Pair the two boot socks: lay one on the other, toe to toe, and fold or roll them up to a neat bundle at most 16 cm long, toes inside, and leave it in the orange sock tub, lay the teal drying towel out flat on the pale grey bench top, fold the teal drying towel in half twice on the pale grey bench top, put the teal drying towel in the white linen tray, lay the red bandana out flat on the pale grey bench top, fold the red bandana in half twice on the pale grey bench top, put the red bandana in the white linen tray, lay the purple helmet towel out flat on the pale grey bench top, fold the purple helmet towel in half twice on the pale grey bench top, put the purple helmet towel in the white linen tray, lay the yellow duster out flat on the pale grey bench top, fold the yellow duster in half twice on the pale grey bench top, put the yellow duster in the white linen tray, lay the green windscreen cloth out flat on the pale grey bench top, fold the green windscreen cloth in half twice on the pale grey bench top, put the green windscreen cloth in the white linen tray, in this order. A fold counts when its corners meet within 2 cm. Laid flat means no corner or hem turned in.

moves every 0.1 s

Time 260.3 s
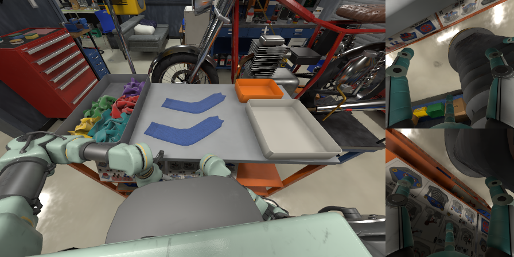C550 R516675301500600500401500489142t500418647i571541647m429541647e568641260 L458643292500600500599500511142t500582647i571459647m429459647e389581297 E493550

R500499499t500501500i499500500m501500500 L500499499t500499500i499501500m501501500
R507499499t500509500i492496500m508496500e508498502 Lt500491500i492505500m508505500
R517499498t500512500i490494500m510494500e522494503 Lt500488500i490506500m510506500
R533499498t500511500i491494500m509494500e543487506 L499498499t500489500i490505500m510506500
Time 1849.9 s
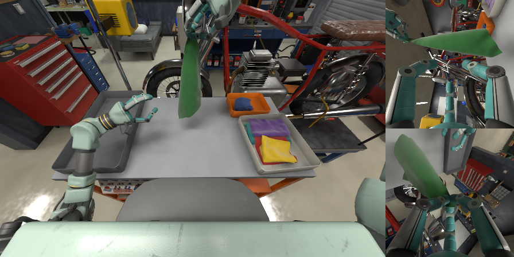C552 R498533363438570534439429535001t500493646i507502646m492506647e590503302 L455586351584490554534586463056t500536646i531482647m469482646e400629259 E500552

R501499499498503501500
R500499499496506502500
R500499499493511504500
R500498498492514505500
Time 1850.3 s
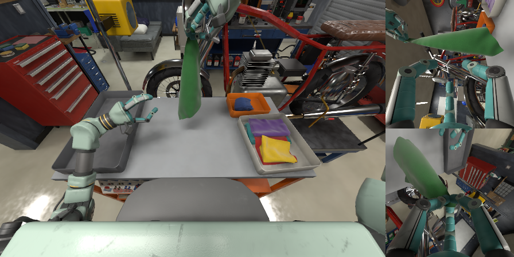C552 R497533364439571536443429543001t500493646i507502646m492506647e589502301 L455586351584490554534586463056t500536646i531482647m469482646e400629258 E500552

R500498498490516506500
R500499498490516507500
R500499498489517507500
R500499499489517507500
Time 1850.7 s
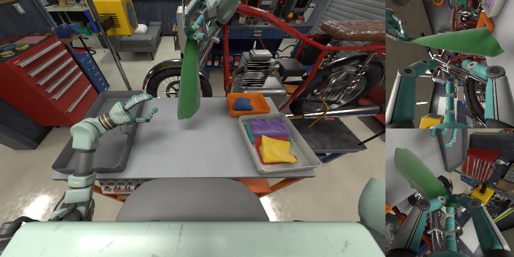C552 R497533364440570539458432560001t500493646i507502646m492506647e589499299 L455586351584490554534586463056t500536646i531482647m469482646e400629259 E500552

R501498499489517506500
R501498498489516506500
R501499498490516506500
R500499498490516507500
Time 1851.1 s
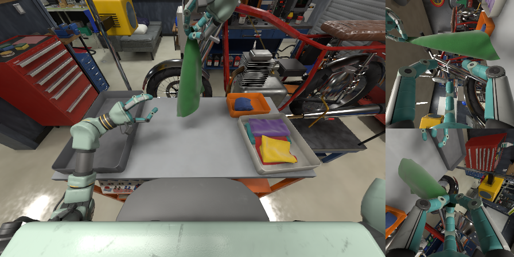C552 R497533363443571541475438574000t500493646i507502646m492506647e587495297 L455586351584490554534586463056t500536646i531482647m469482646e400629259 E500552

R500499498490517507500e491488493
R500498498489517507500e490487493
R501498498489517507500
R501498498490517507500e493493497
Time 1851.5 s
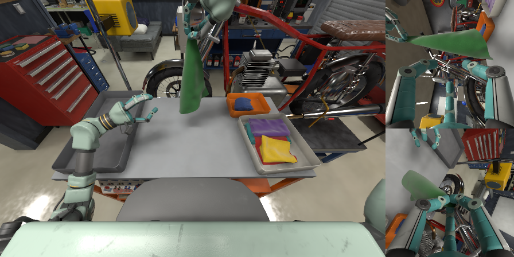C552 R497533363445572543495446584000t500493646i507502646m492506647e584491294 L455586351584490554534586463056t500536646i531482647m469482646e400629259 E500552

R501498499490516507500e495497499
R501499499490516507500e495498500
R501499499490516508500e496498501
R500499498490517508500e496499501
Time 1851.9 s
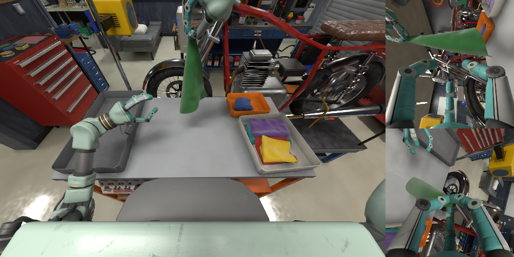C552 R497533364447572544515456589000t500493646i507502646m492506647e583489293 L455586351584490554534586463056t500536646i531482647m469482646e400629259 E500552

R500498498490517508500e496498500
R500498497490517507500e495499501
R501498498490517507500e495499501
R501498498490517507500e495498500
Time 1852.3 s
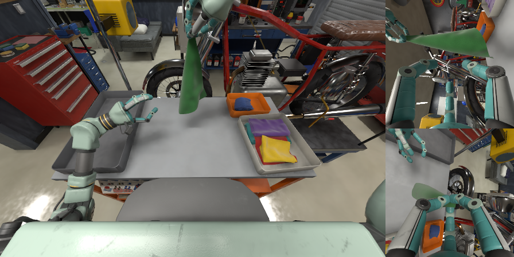C552 R497532363450573546536469588000t500493646i507502646m492506647e582488293 L455586351584490554535586463056t500536646i531482647m469482646e400629259 E500552

R501499498490516507500
R501499498490516507500e494497500
R501499499491516508500e496499501
R501499499491517509500e497499501
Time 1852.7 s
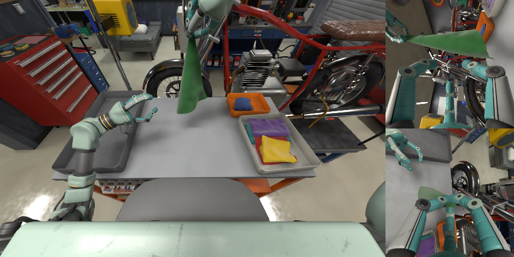C552 R497532363452574547553482583000t500493646i507502646m492506647e580487292 L455586351584490554534586463056t500536646i531482647m469482646e400629259 E500552

R501499499491517509500e498500502
R501499498491517509500e498501502
R501498498491516509500
R501499498491516509500
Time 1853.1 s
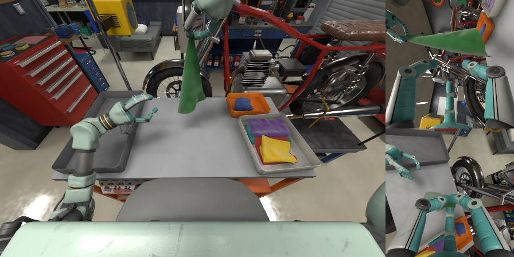C552 R497532363454574548569497572000t500493646i507502646m492506647e580486292 L455586351584490554534586463056t500536646i531482647m469482646e400629259 E500552

R501498498491516510500e497498499
R501498498492516510500e498500501
R501499498492516510500e497499501
R501499499492517509500e495497499
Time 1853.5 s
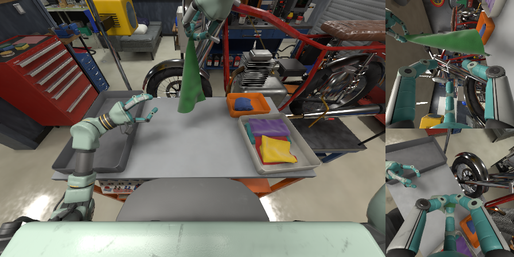C552 R497532363454574549581511558000t500493646i507502646m492506647e580485291 L455586351584490554534586463056t500536646i531482647m469482646e400629259 E500552

R501499499491517509500e492495497
R500499499491517509500e491494497
R500498499491516510500e491494496
R501498499492516509500e492494496
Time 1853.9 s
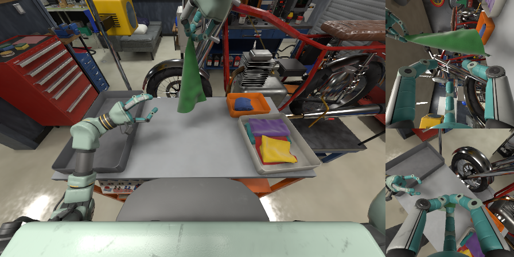C552 R497532364456574550588525540000t500493646i507502646m492506647e577483289 L455586351584490554535586463056t500536646i531482647m469482646e400629259 E500552

R501499499493513508500e493495497
R502499498495510506500
R501499498497506504500
hold
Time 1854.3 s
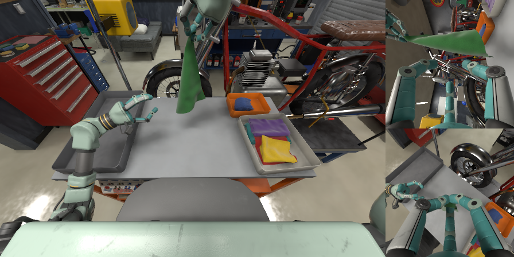C552 R497532364457574551590533528000t500493646i507502646m492506647e575481287 L455586351584490554534586463056t500536646i531482647m469482646e400629259 E500552

hold
hold
hold
hold
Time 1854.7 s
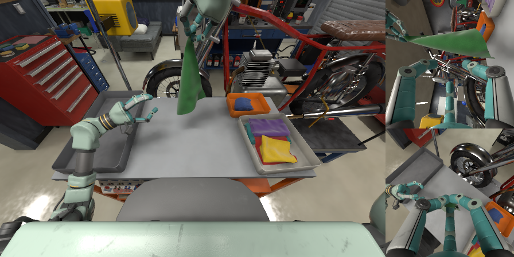C552 R497532364457574551590533528000t500493646i507502646m492506647e575481287 L455586351584490554534586463056t500536646i531482647m469482646e400629259 E500552

R502498498
hold
hold
R502499498
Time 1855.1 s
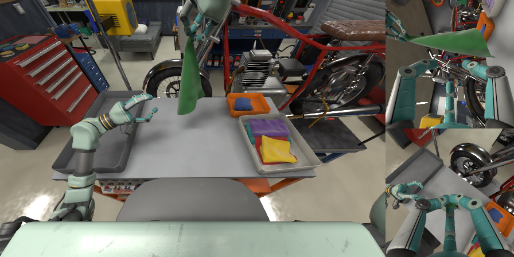C552 R497532364457574551590533528000t500493646i507502646m492506647e575480287 L455586351584490554534586463056t500536646i531482647m469482646e400629259 E500552

hold
hold
hold
hold
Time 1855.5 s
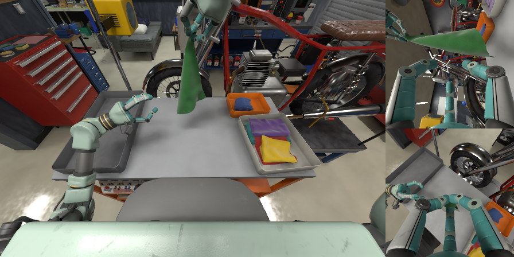C552 R497532364457574551590533528000t500493646i507502646m492506647e575481287 L455586351584490554534586463056t500536646i531482647m469482646e400629259 E500552

hold
hold
hold
hold
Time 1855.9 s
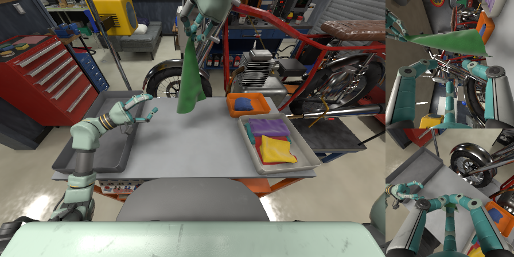C552 R497532364457574551590533528000t500493646i507502646m492506647e575480287 L455586351584490554534586463056t500536646i531482647m469482646e400629259 E500552

hold
R501499499501497498500
R502499499502494496500
R502499499504490493500
R503499499505487491500
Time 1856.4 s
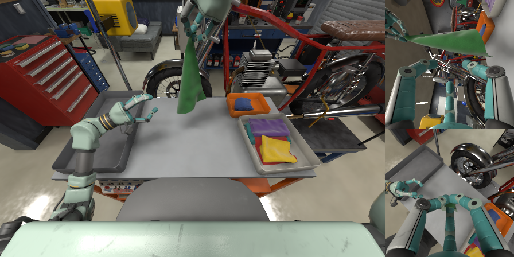C552 R497532364457575550590531532000t500493646i507502646m492506647e576481288 L455586351584490554535586463056t500536646i531482647m469482646e400629259 E500552

R503499499506485489500
R503499499507484489500
R502500498507484488500
R502500498507484488500
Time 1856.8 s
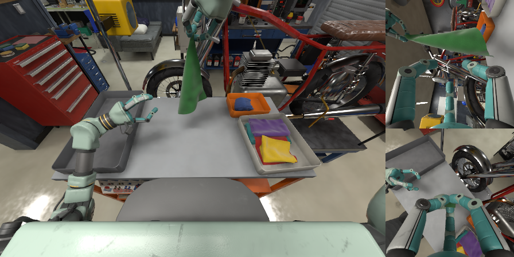C552 R498533364458577548585516550000t500493646i507502646m492506647e578484290 L455586351584490554534586463056t500536646i531482647m469482646e400629259 E500552

R502499498507484488500
R502499498506484489500
R502499499506484489500
R502499499506485489500
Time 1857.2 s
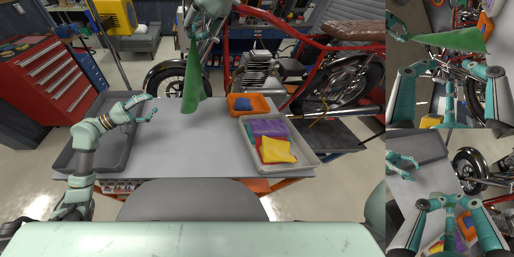C552 R498533363459579546576501565000t500493646i507502646m492506647e578486293 L455586351584490554534586463056t500536646i531482647m469482646e400629259 E500552

R502499499507484489500
R501499499507484489500
R501498498507484489500
R501499499506484489500
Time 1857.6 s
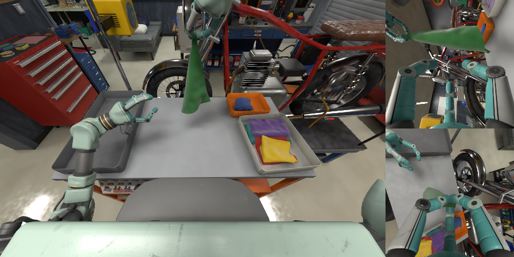C552 R498533363461580545562487577000t500493646i507502646m492506647e578488295 L455586351584490554534586463056t500536646i531482647m469482646e400629259 E500552

R501499498506483489500
R501499499505483490500
R501498499505483490500
R501499499505483490500
